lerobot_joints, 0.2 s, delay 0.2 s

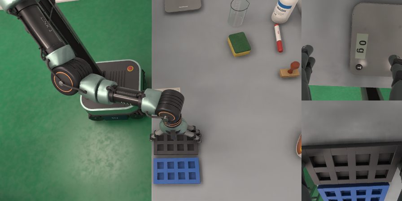R joints 21 40 64 29 -88 -16, 488 -588 858, 1 -15 -99, 100 -1 1, 126, tips 0 -86 139, 12 86 139, -12 85 140. L joints 27 0 86 0 -113 90, 544 237 916, 0 0 -100, 0 -100 0, 126, tips 0 75 145, 12 -74 147, -12 -74 147. Torso joints 780. Camera 522 -800 1682, -14 41 -90, 99 0 -15
{"right_j1.pos": 21.2, "right_j2.pos": 40.2, "right_j3.pos": 63.8, "right_j4.pos": 28.8, "right_j5.pos": -87.7, "right_j6.pos": -15.9, "right_grip.pos": 100, "right_thumb_x.pos": 0.0, "right_thumb_y.pos": -86.3, "right_thumb_z.pos": 138.5, "right_index_x.pos": 11.5, "right_index_y.pos": 86.2, "right_index_z.pos": 138.8, "right_middle_x.pos": -11.5, "right_middle_y.pos": 85.4, "right_middle_z.pos": 139.7, "left_j1.pos": 26.5, "left_j2.pos": 0.0, "left_j3.pos": 86.4, "left_j4.pos": -0.1, "left_j5.pos": -112.9, "left_j6.pos": 90.0, "left_grip.pos": 100, "left_thumb_x.pos": 0.0, "left_thumb_y.pos": 75.2, "left_thumb_z.pos": 145.4, "left_index_x.pos": 11.5, "left_index_y.pos": -74.1, "left_index_z.pos": 146.5, "left_middle_x.pos": -11.5, "left_middle_y.pos": -74.1, "left_middle_z.pos": 146.5, "t1.pos": 780.1}

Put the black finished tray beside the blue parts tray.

{"right_j1.pos": 20.6, "right_j2.pos": 40.8, "right_j3.pos": 65.1, "right_j4.pos": 29.4, "right_j5.pos": -88.1, "right_j6.pos": -15.4, "right_grip.pos": 100, "right_thumb_x.pos": 0.0, "right_thumb_y.pos": -92.0, "right_thumb_z.pos": 134.1, "right_index_x.pos": 11.5, "right_index_y.pos": 92.5, "right_index_z.pos": 134.7, "right_middle_x.pos": -11.5, "right_middle_y.pos": 90.6, "right_middle_z.pos": 135.7, "left_j1.pos": 26.5, "left_j2.pos": 0.0, "left_j3.pos": 86.5, "left_j4.pos": -0.1, "left_j5.pos": -113.0, "left_j6.pos": 90.0, "left_grip.pos": 100, "left_thumb_x.pos": 0.0, "left_thumb_y.pos": 75.2, "left_thumb_z.pos": 145.4, "left_index_x.pos": 11.5, "left_index_y.pos": -74.1, "left_index_z.pos": 146.5, "left_middle_x.pos": -11.5, "left_middle_y.pos": -74.1, "left_middle_z.pos": 146.5, "t1.pos": 780.0}
